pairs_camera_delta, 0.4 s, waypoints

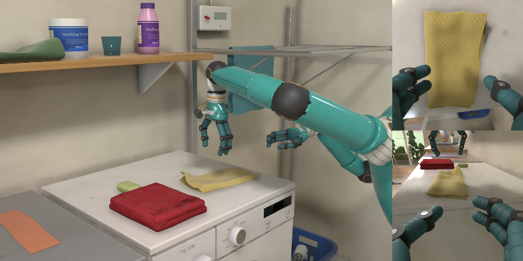R 290 51 1521, -82 29 -49, -56 -26 78, 39, tips 0 -28 145, 12 28 146, -12 28 147. L 57 50 1318, -4 96 28, -60 -25 76, 71, tips 0 44 145, 12 -44 147, -12 -44 147. Camera 1317, 0 -97 -23

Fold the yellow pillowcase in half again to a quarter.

R: grip=-1 thumb thumb_x=+0 thumb_y=+0 thumb_z=+0 index index_x=+0 index_y=-1 index_z=+0 middle middle_x=+0 middle_y=-1 middle_z=+0 | L: position x=+4 y=+11 z=+5 rotation rx=-0.9 ry=+16.7 rz=+3.9 grip=+48 thumb thumb_x=+0 thumb_y=+24 thumb_z=+0 index index_x=+0 index_y=-25 index_z=+0 middle middle_x=+0 middle_y=-25 middle_z=+0
